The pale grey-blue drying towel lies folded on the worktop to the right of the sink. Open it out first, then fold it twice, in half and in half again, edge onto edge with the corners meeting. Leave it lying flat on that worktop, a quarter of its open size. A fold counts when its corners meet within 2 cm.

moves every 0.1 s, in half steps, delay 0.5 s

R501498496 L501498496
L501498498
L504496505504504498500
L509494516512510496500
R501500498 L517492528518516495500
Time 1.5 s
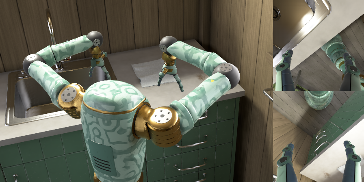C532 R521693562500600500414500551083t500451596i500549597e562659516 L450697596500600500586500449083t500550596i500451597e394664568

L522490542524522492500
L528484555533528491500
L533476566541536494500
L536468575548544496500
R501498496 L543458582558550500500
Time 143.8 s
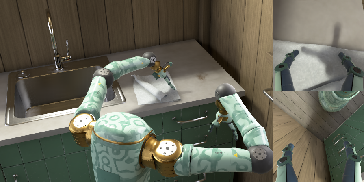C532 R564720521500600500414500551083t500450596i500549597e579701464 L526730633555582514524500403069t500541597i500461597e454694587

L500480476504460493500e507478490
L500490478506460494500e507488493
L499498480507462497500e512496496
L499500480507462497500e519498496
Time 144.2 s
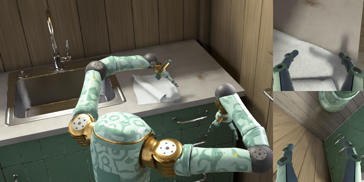C532 R564720521500600500414500551083t500450596i500549597e579701464 L527725628553579531549501413070t500541597i500460597e448684585

L498502482509462497500
L500502483509462497500
L501502481509462497500e532504495
L499502480508462498500e534508496
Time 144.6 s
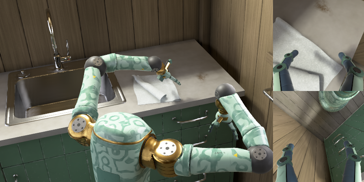C532 R564720521500600500414500551083t500450596i500549597e579701464 L527722623544576548572502430070t500541597i500460596e449677582

L498502482507462497500
L498500482508462496500
L498502482509462497500
L498502484508462498500
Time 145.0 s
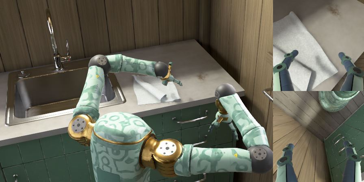C532 R564721521500600500414500551083t500450596i500549597e579701464 L527723619528571565590504456070t500541597i500460596e455675580

L500502483508462498500
L498502482508462498500
L498502482508462498500
L498502484509464497500
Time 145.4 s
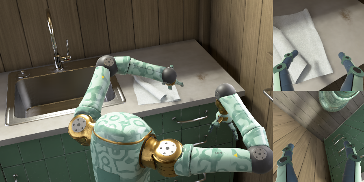C532 R564721521500600500414500551083t500450596i500549597e579701464 L527723616512567574598504480070t500541597i500460596e460675578

L498502484509466497500
L498500489504478498500
hold
hold
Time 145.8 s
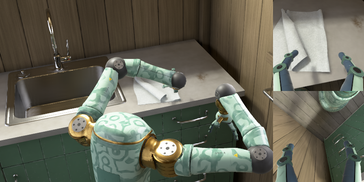C532 R564721521500600500414500551083t500450596i500549597e579701464 L527724613491562578600503509070t500541597i500460596e470676574

hold
hold
hold
L494498501
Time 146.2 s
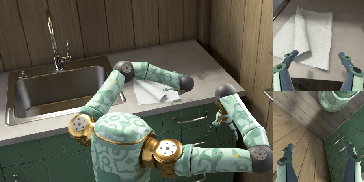C532 R564721521500600500414500551083t500450596i500549597e579701464 L527724610477559578596501528070t500541597i500460596e477678571

hold
L496500502
L497500501
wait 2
L498504492511494491500t500508500i500491500
L502512487522488479500t500509500
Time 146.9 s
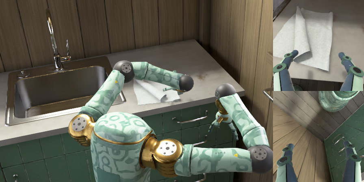C532 R564721521500600500414500551083t500450596i500549597e579701464 L527724611477559578596501528070t500541597i500460596e477678571

L503516485525488474500
L502516487525488474500
L498518489522488479500
L497518493516492484500
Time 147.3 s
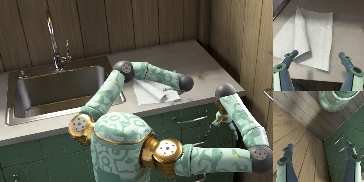C532 R564721521500600500414500551083t500450596i500549597e579701464 L527724611477558578596500529070t500541597i500460596e477679571

L496520499510496490500
L492522504
L489514512
L486504517
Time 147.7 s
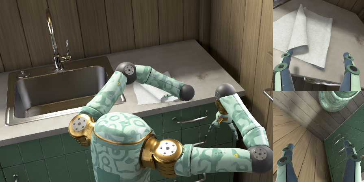C532 R564721521500600500414500551083t500450596i500549597e579701464 L528728608479547586591477535083t500550596i500451596e479680570

L485498519e491510513
L485498519e489514517
L485498519
L485498519
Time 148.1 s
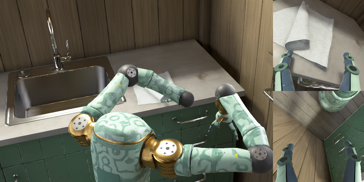C532 R564721521500600500414500551083t500450596i500549597e579701464 L527733608479543588588469536083t500550596i500451596e480683570

L488498518
L488498518e489512512
L490498510
L493498503
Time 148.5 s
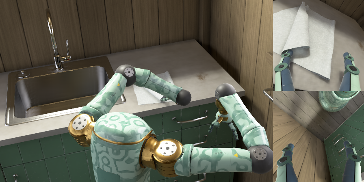C532 R564720521500600500414500551083t500450596i500549597e579701464 L525733613479543588588469536083t500550596i500451596e478684573

hold
hold
L485498497500502500500
L473498496500506500500
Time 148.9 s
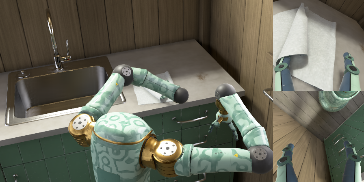C532 R564721521500600500414500551083t500450596i500549597e579701464 L523733617479543588588469536083t500550596i500451596e475685575

L469498496500508500500
L467500495500508500500e467498516
L468500493500508500500e463502519
L470498494500508500500e467504516
L470496494500508500500
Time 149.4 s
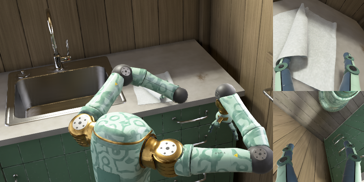C532 R564721521500600500414500551083t500450596i500549597e579701464 L521733617480543588589470535083t500550596i500451596e472684577

L467498495500510500500
L467498495500510500500
L472500495500508500500
L482498498
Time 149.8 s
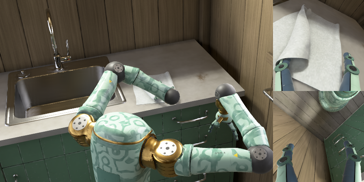C532 R564720521500600500414500551083t500450596i500549597e579701464 L515733616485543589590470530083t500550596i500451596e466683579

hold
hold
L497500498
hold
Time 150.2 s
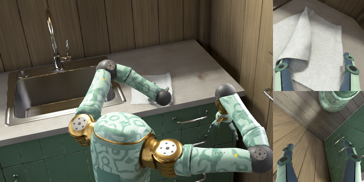C532 R564721521500600500414500551083t500450596i500549597e579701464 L509733615491543590592470524083t500550596i500451596e459681581

L498498499
L501490503
L504482505
L499476504
L493472503
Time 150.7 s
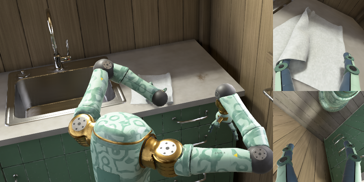C532 R564721521500600500414500551083t500450596i500549597e579701464 L507733615493543590593470522083t500550596i500451596e457681582

L483472500500502500500
L477478499500504500500
L471484497500506500500
L472490495500508500500
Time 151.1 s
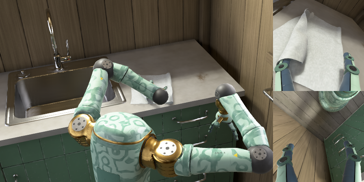C532 R564721521500600500414500551083t500450596i500549597e579701464 L508730615493543590593470522083t500550597i500451596e457680581

L481496497
hold
L497498498
hold
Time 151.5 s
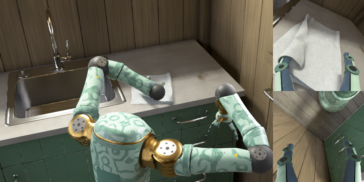C532 R564721521500600500414500551083t500450596i500549597e579701464 L505725616494543590593470520083t500550596i500451596e452677581

hold
hold
L493506507499502497500
L488512514499504497500
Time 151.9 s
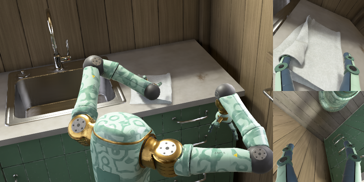C532 R564721521500600500414500551083t500450596i500549597e579701464 L502725615497543590594470518083t500550596i500451596e448676581

L486514517500506500500e482522512
L487512515500506500500e479524513
L485512514500506500500e479526513
L484512513500506500500e479522510
L482512512500506500500e478516507
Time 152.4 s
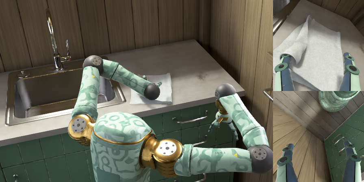C532 R564721521500600500414500551083t500450596i500549597e579701464 L502725616498543590594469517083t500550596i500451596e447676581

L480510508500506500500
L476506503500506500500
L476504500500506500500e469514503
hold
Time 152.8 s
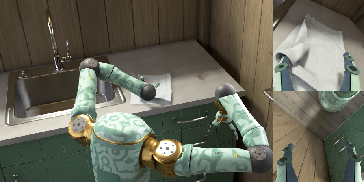C532 R564720521500600500414500551083t500450596i500549597e579701464 L499729620502544590594470513083t500550597i500451596e441682584

L493498500
hold
hold
hold
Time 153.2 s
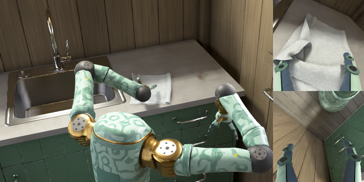C532 R564720521500600500414500551083t500450596i500549597e579701464 L495731621506544590595470509083t500550597i500451596e437683585

L496492492501502498500
L494486484501506498500
L492484480500506500500
L492484480500506500500
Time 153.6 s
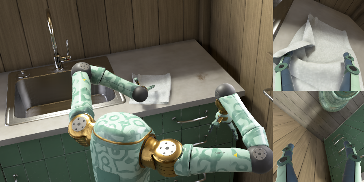C532 R564720521500600500414500551083t500450596i500549597e579701464 L494731621507544590595470508083t500550596i500451596e434684585

L492486480500506500500
L493490478500508500500
L492492476500508500500
L491492477500508500500
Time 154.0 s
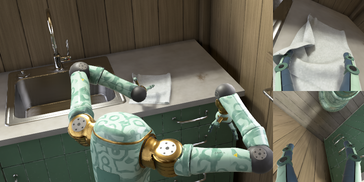C532 R564720521500600500414500551083t500450596i500549597e579701464 L493729619509543590595469505083t500550596i500451596e432684585

hold
L496498495
hold
hold
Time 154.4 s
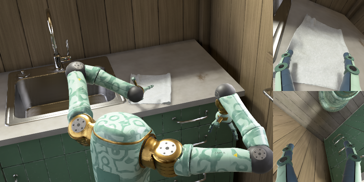C532 R564720521500600500414500551083t500450596i500549597e579701464 L492727615514544589595469500083t500550597i500451596e429682583

L498498499
L497500498
L493510493500504500500
L488520485500506500500e483528508
L485522483
L484518484500502500500
L486514485
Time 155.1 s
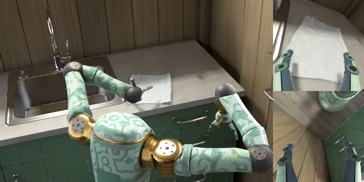C532 R564720521500600500414500551083t500450596i500549597e579701464 L491726613516544589595470498083t500550597i500451596e427682583

L487512487
L489512488
L492510490
L494504494
